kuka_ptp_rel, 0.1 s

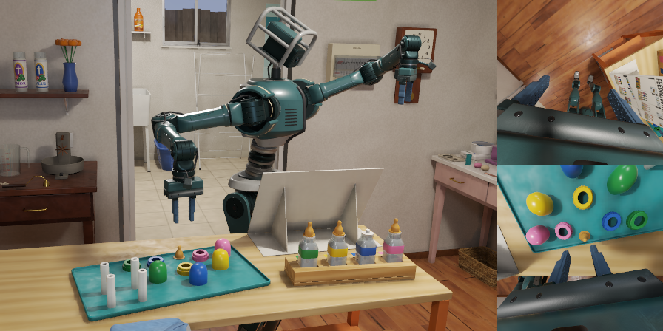R joints 102 142 -102 102 -100 87 -5, 47 -639 137, 1 0 -100, -55 -83 -1, 38. L joints 115 30 -82 73 -74 115 -131, 494 176 458, 0 0 -100, 0 -100 0, 110. Torso joints 489. Base. Camera 916 -1865 689, -46 86 -25, 88 48 3

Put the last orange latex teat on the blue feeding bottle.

R: PTP_REL {A1 -1.54, A2 -0.58, A3 -2.09, A4 -0.74, A5 0.45, A6 -3.08, A7 -0.28}
L: PTP_REL {A1 0.27, A2 -0.19, A3 0.06, A4 -0.47, A5 0.07, A6 0.29, A7 -0.18}
SET_torso({t1 -2.9})
